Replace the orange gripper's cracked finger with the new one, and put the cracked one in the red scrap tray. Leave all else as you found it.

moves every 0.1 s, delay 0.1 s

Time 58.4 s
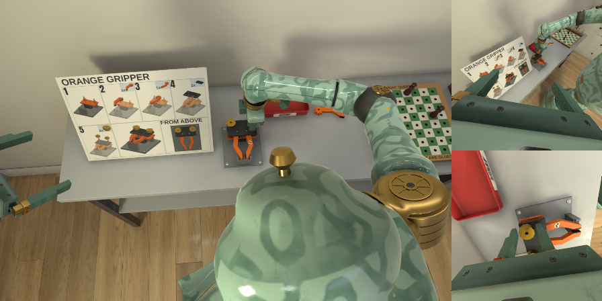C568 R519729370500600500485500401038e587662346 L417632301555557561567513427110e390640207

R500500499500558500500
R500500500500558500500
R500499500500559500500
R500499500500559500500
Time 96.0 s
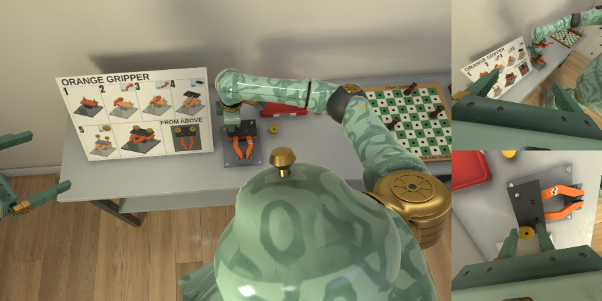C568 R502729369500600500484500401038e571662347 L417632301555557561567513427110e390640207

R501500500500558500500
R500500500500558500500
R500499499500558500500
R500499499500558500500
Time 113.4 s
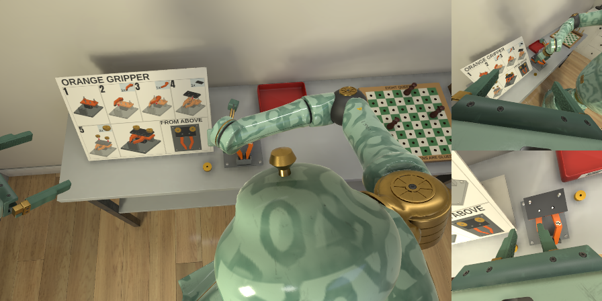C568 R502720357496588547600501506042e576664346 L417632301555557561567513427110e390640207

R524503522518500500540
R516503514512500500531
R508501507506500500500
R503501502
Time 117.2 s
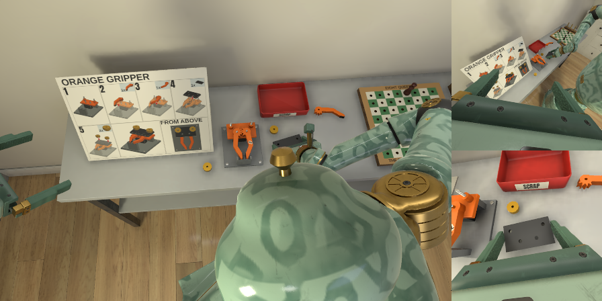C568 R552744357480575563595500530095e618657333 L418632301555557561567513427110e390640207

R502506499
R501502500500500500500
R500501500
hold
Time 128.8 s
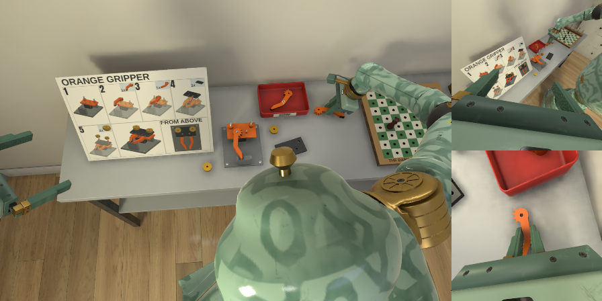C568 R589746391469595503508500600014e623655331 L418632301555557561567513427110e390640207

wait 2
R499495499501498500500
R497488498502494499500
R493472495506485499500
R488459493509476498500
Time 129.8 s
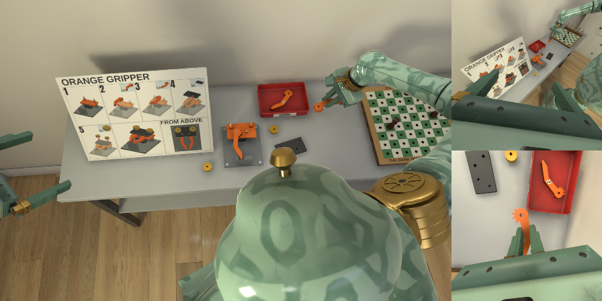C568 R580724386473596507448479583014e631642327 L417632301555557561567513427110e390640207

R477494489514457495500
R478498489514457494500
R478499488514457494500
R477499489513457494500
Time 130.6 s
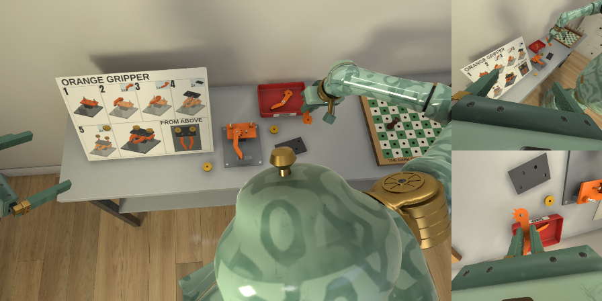C568 R561723377479597514407484468014e628647329 L417632301555557561567513427110e390640207

R477499489512458491500
R477499489511457491500
R478500488511457491500
R479500488511458490500
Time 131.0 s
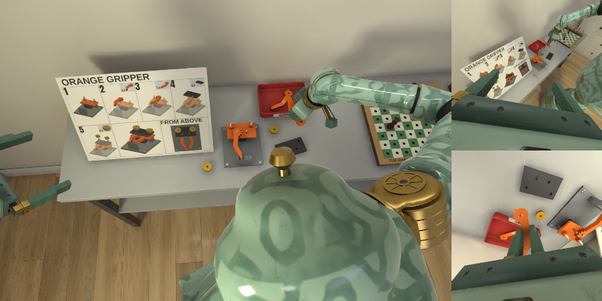C568 R551723373482597517442504418014e624650332 L417632301555557561567513427110e390640207

R478500489510458490500
R478499490509458489500
R478499489509457489500
R478499489509457489500
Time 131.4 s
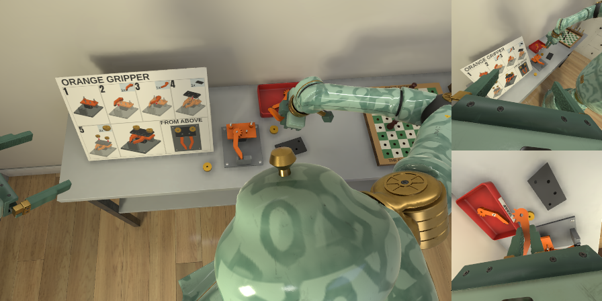C568 R542723368486597521502521402014e618654336 L417632301555557561567513427110e390640207

R478500489509458488500
R478500489509458488500
R478499489508458488500
R478499489507458487500
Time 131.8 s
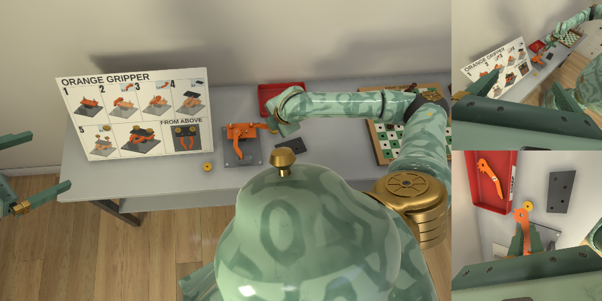C568 R533723364489596525561526425014e610658339 L417632301555557561567513427110e390640207

R478499489507457486500
R478500489507458486500
R478499489507458486500
R479500489506460487500
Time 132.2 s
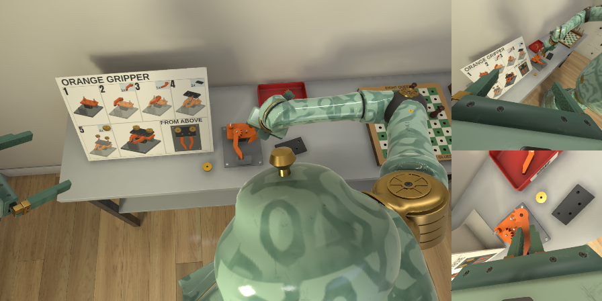C568 R523723359493596528596514477014e599660343 L417632301555557561567513427110e390640207

R483502491505466488500
R487506493503474491500
R492512496502484494500
R496517498501493498500
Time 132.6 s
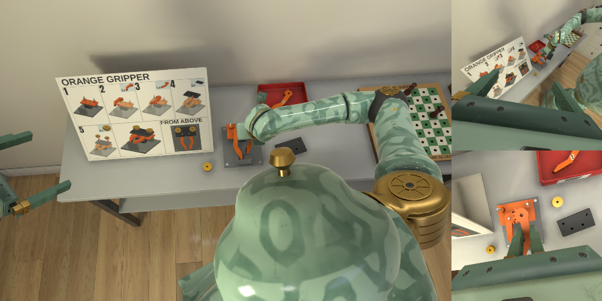C568 R517725357494595530599501516014e592662345 L417632301555557561567513427110e390640207

R500512499
hold
R501500499500500500500
hold
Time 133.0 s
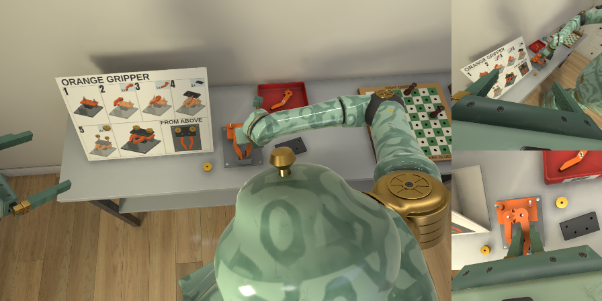C568 R517728356494595531598500518014e592664344 L418632301555557561567513427110e390640207

hold
R500501500
R500502500
R500503500
R500504500
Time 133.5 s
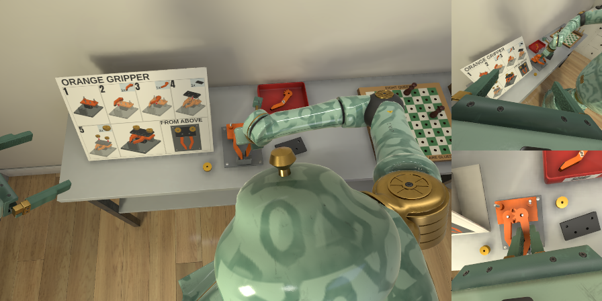C568 R517729356494595531598500518014e592664344 L417632301555557561567513427110e390640207

R501504500
R501503499
R500503500
hold
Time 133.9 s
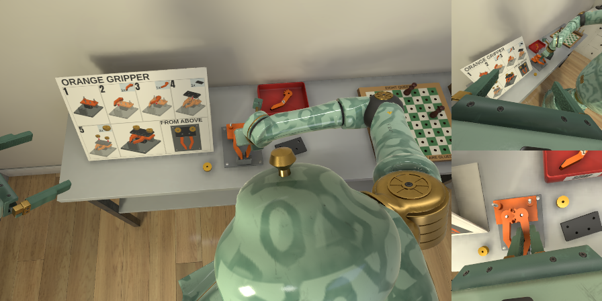C568 R517731356494595531598500518014e591665343 L417632301555557561567513427110e390640207

hold
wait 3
R501499500
hold
hold
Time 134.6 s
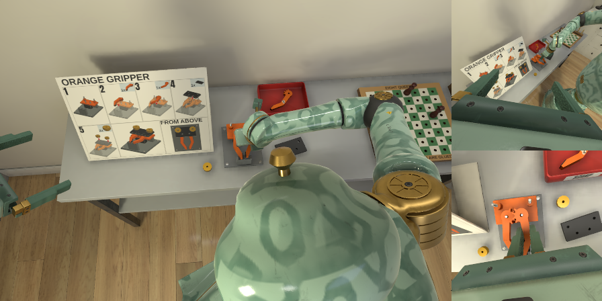C568 R517731356494595531598500518014e592665343 L417632301555557561567513427110e390640207

R500499500
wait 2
R500501500
R500503500
R501506500
R501507500
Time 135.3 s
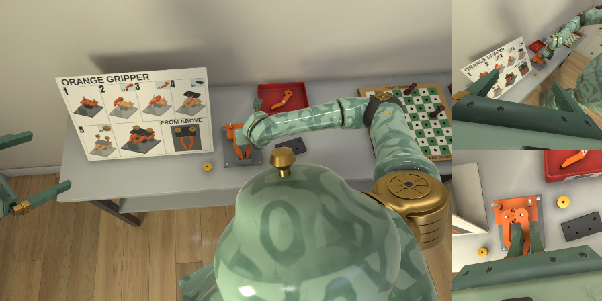C568 R517732356494595531598500518014e591666343 L417632301555557561567513427110e390640207

R500506500
R500505500
hold
hold
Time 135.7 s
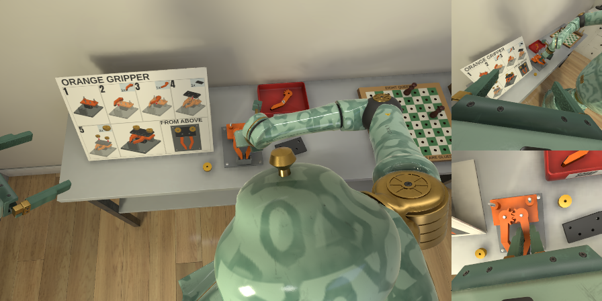C568 R517734356494595531598500518014e591666343 L418632301555557561567513427110e390640207

R501500500499500499500
hold
hold
R500500500500500500500
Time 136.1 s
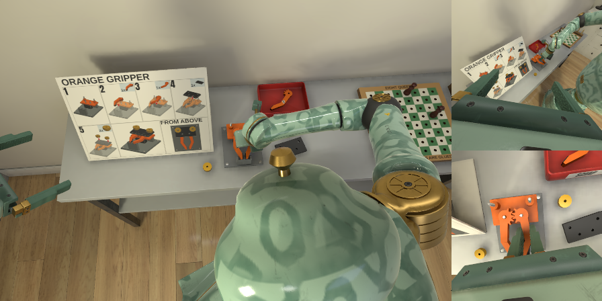C568 R517734356495595530598500518014e591666343 L417632301555557561567513427110e390640207

R500500500500500500513
hold
hold
hold
R501498499
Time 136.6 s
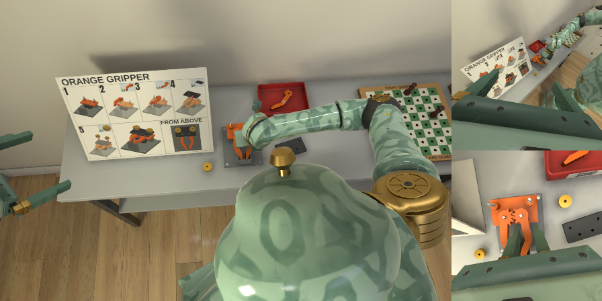C568 R517734357495595530598500518027e591666343 L417632301555557561567513427110e390640207

R502492499
R504485500501499500500
R512484500504498501500
R522488499507498502500
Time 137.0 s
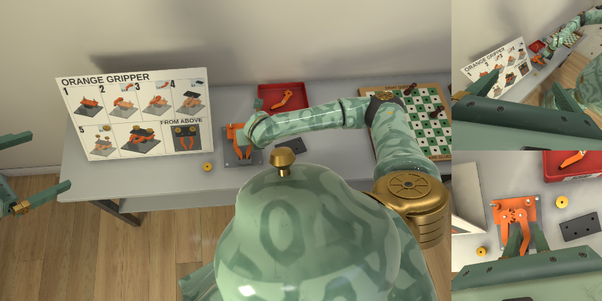C568 R520729356494594533598500520027e594664343 L417632301555557561567513427110e390640207

R536493498511497503500
R547497498514495504540
R552498497515494505540
R552501497516495505540
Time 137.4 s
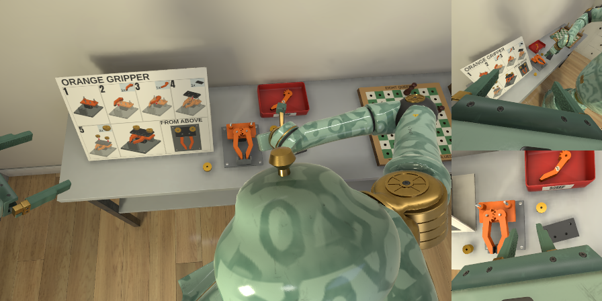C568 R537727356486586549597501526067e614659336 L418632301555557561567513427110e390640207

R546514497514496504540
R537527497512496503531
R524525498508497502500
R513514499504498501500
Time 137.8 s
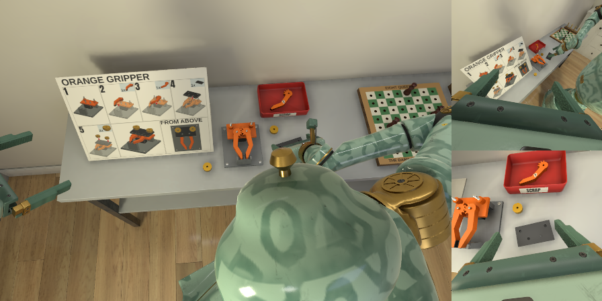C568 R553735355480576561595500531110e626656328 L418632301555557561567513427110e390640207

R505505499
hold
hold
hold
R500503501
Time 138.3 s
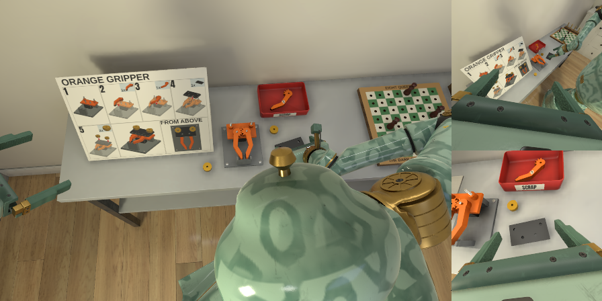C568 R554737354479576562595500532110e626656327 L418632301555557561567513427110e390640207

R499508503e495503503
R498516504e491507504
R497521506
R498519504
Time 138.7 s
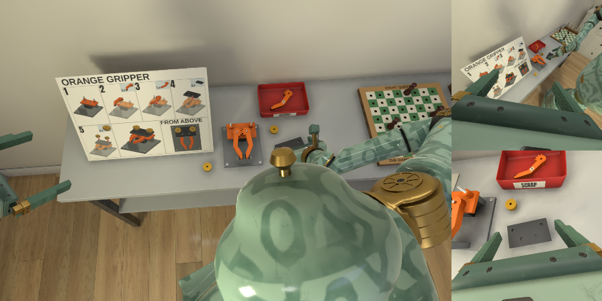C568 R553743356479575562595500532110e623659328 L417632301555557561567513427110e390640207

R499512502
R500505501
hold
hold
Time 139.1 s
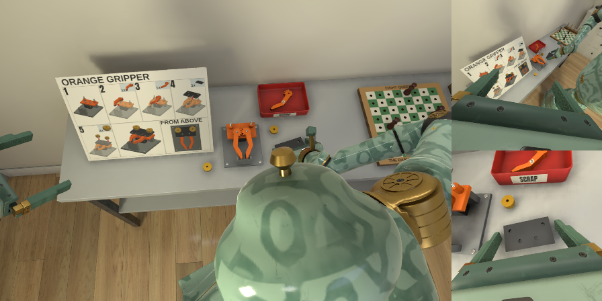C568 R553746357479576562595500532110e622661328 L417632301555557561567513427110e390640207

R500500500500500500474
hold
hold
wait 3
R500497500
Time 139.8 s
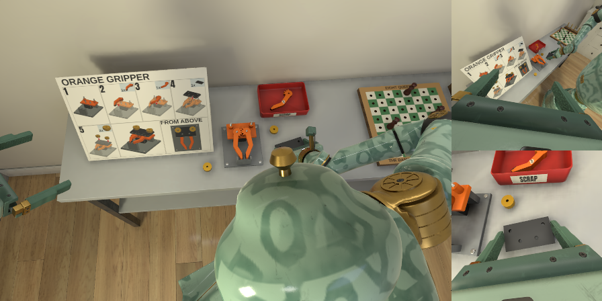C568 R553746357479576562595500532095e622661328 L417632301555557561567513427110e390640207

R498492501500501500500
R491481503500502500500
R482470504500503500500
R471461508500505500500
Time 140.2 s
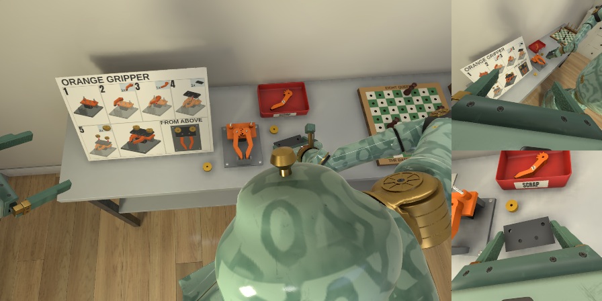C568 R550739358481576562596500530095e621659329 L418632301555557561567513427110e390640207

R460456511501507500500
R453459513501508500500
R450467514500509500500e453517521
R449480514500509500500
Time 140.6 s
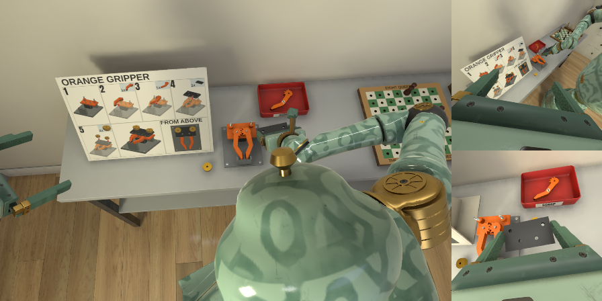C568 R531723363488575564598500518095e608664337 L418632301555557561567513427110e390640207

R451492513500508500500
R459503511501507500500
R468510508501506500500
R480509505
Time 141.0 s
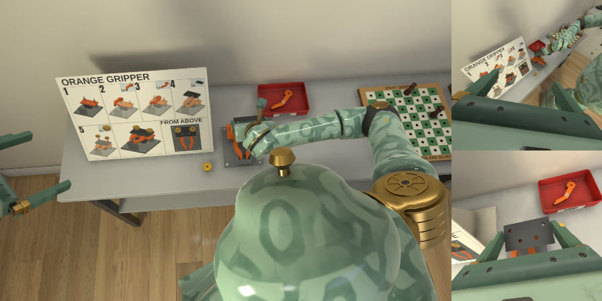C568 R514723368495575566600499508095e588672340 L417632301555557561567513427110e390640207

R490504502500502501500
R497501501
hold
hold
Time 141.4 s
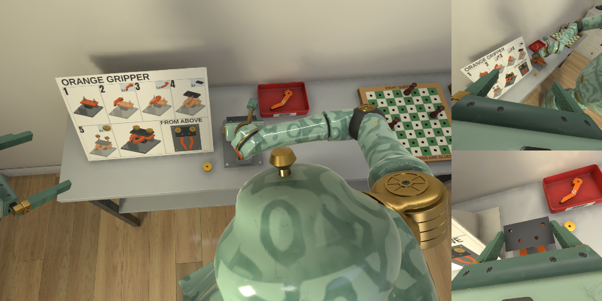C568 R511724369496575566600500506095e585673340 L417632301555557561567513427110e390640207

hold
R500501499
R500502499500499500500
R500504499
R501504499
R500504499
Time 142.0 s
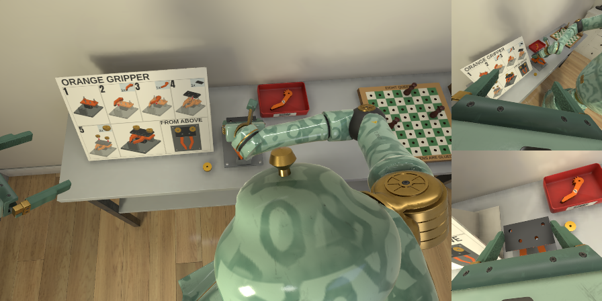C568 R511726368496575566600500507095e585673339 L417632301555557561567513427110e390640207

R500503499
hold
R501501500
hold
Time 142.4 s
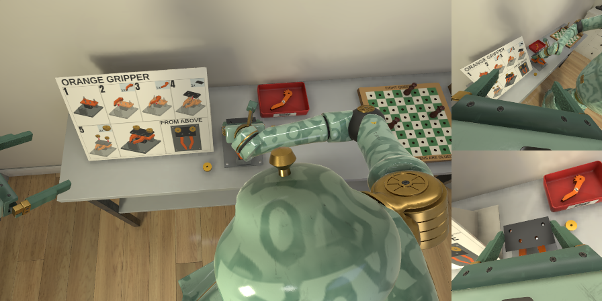C568 R511727368495575566600500507095e585674339 L417632301555557561567513427110e390640207

hold
R500501499
R500503499
R500506500
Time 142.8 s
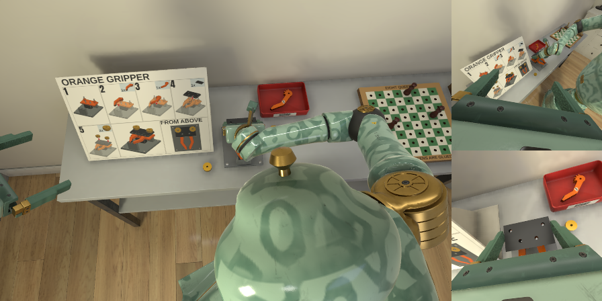C568 R511728368496575565600500507095e585674339 L417632301555557561567513427110e390640207

R500508500
R500507500
R500504500
R500501500
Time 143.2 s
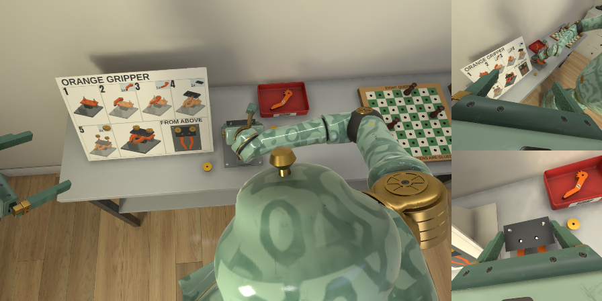C568 R511730368496575566600500507095e584675339 L417632301555557561567513427110e390640207

hold
hold
R501500500500500500515
hold
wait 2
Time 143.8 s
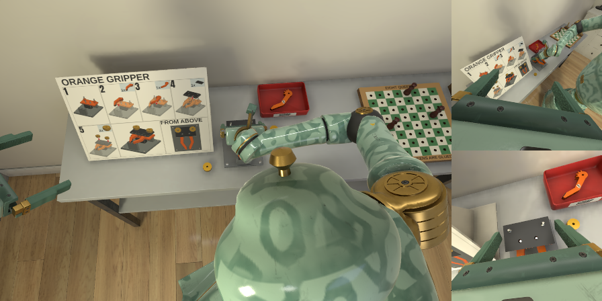C568 R511731368496575566600500507110e584675338 L417632301555557561567513427110e390640207

R499495498499500499500
R496486496498499499500
R490483489493496497500
R482489479487493494500
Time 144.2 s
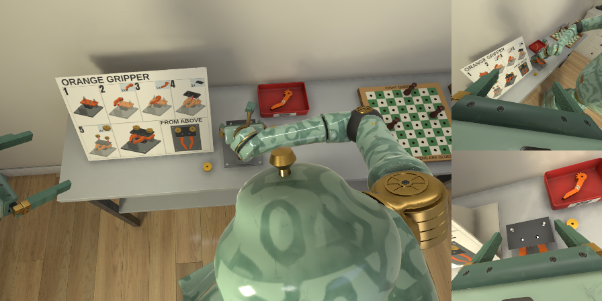C568 R509726366496578562600498509110e583674339 L418632301555557561567513427110e390640207

R473496470481489491500
R467501464476486490500
R464502461474485491460
R463501459473484493460
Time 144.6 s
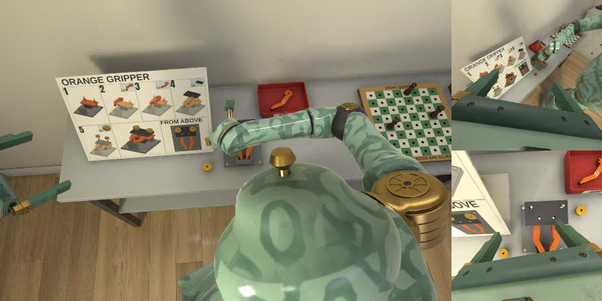C568 R496726352498594534595492529095e569673341 L417632301555557561567513427110e390640207

R466508462475485495460
R471522467478487497476
R479531476484490498500
R489532486491494499500
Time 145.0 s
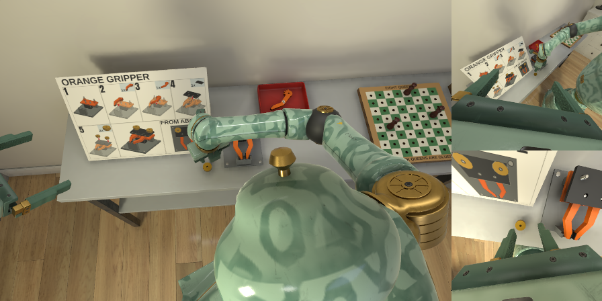C568 R484734339500600503588498548046e556675337 L417632301555557561567513427110e390640207

R496523494
R500512499
hold
hold
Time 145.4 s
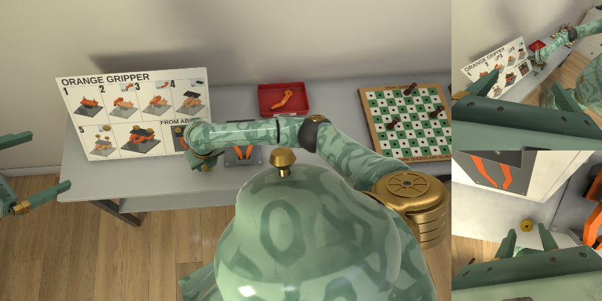C568 R483740337501600500587499550046e554677335 L417632301555557561567513427110e390640207

hold
R500502500
R500506500
R500513499500500501500
R499517500
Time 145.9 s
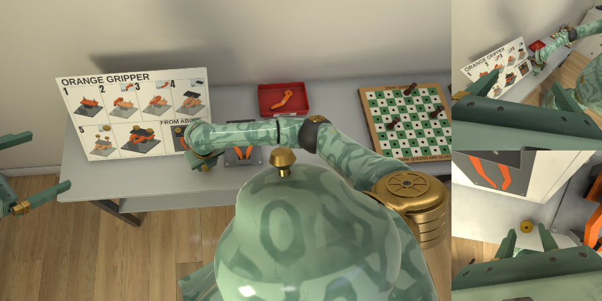C568 R483742338500600500587499549046e554678334 L417632301555557561567513427110e390640207

R499515500
R500509500
R501504500
hold
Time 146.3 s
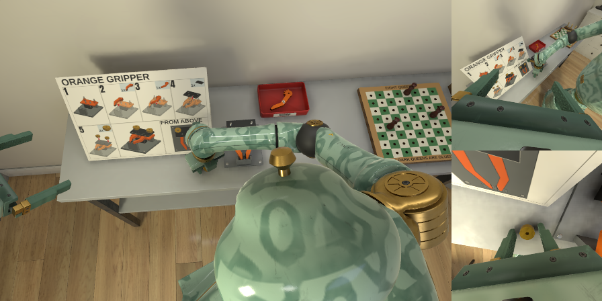C568 R483747337500600500587500550046e554680332 L417632301555557561567513427110e390640207

R500500500
R500500499500500500472
hold
hold
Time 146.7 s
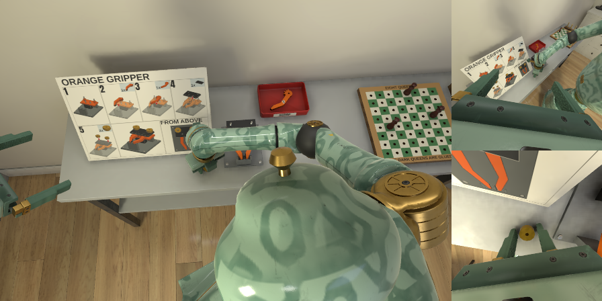C568 R483748337500600500587500550028e554680332 L417632301555557561567513427110e390640207

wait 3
R500497500
R501492500
R502481502
R503470505500499500500
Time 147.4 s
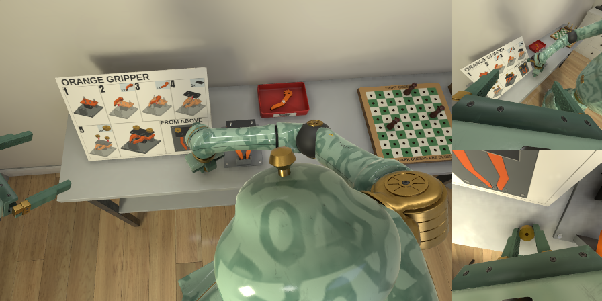C568 R483746337500600501587500550028e555679333 L417632301555557561567513427110e390640207

R508458513499496500500
R516451524499494499500
R523452536500490499500
R528457545500488499500
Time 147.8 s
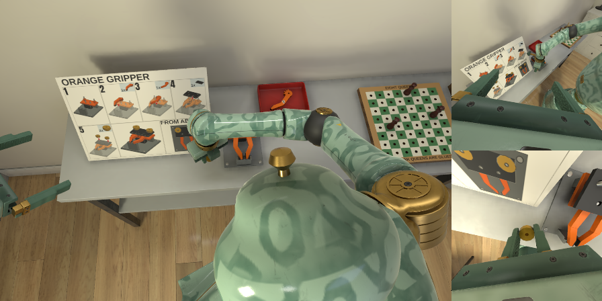C568 R487728345499600500584500555028e561670342 L417632301555557561567513427110e390640207

R530469547499487499500
R529481546499487500500
R523498538500490500500
R517510528501493500500
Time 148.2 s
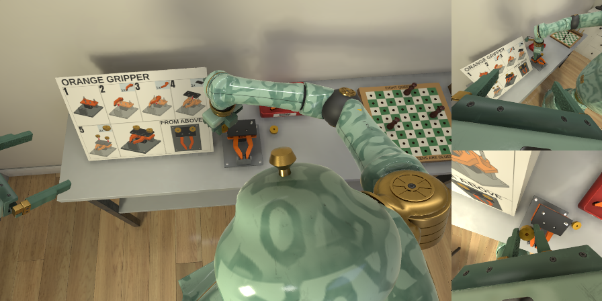C568 R499717363499600499572501569028e570664346 L417632301555557561567513427110e390640207

R509521515501496500500
R504525506
R501518501
hold
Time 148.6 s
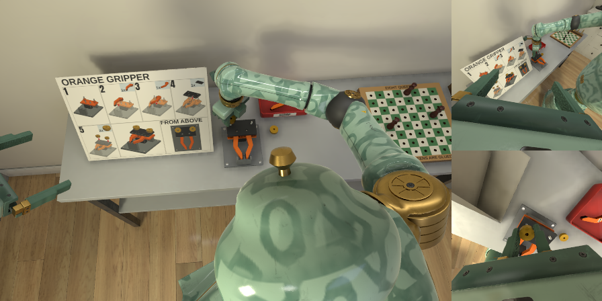C568 R503726369500600500569500573028e571668344 L417632301555557561567513427110e390640207

hold
hold
R500500499
R500501499
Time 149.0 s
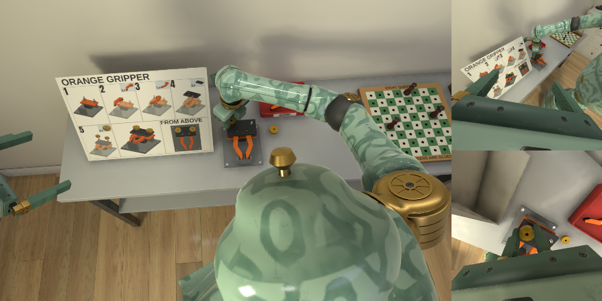C568 R502727369500600500569500573028e571668344 L417632301555557561567513427110e390640207

R500502499
R500502500
R500503500
R500505499
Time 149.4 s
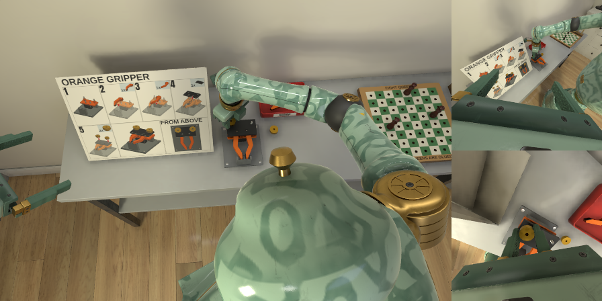C568 R502728369500600500569500573028e570668344 L417632301555557561567513427110e390640207

R500505499
hold
R500501500
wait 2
R500501500500519500500
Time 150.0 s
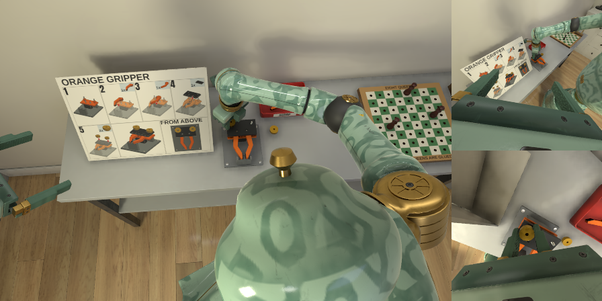C568 R502729369500600500569500573028e570669344 L418632301555557561567513427110e390640207

R500501500500539500500
R500501500500552500500
R500501500499556500500
R500501500499558500500
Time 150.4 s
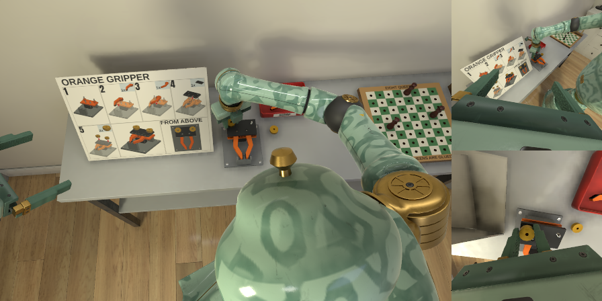C568 R502729369500600500597500526028e570668344 L418632301555557561567513427110e390640207

R500501499500559500500
R499501499500559500500
R499501499500559501500
R499501500500559501500
